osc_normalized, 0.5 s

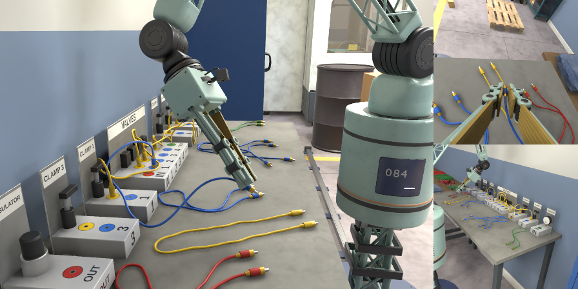R 489 -430 962, 31 56 -77, 95 -25 20, 12. Camera 1160 -372 1249, -94 -16 -31, -17 99 -1

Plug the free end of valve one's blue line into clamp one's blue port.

[-0.051, -0.262, 0.214, -0.571, -0.052, -0.074, 1.00]
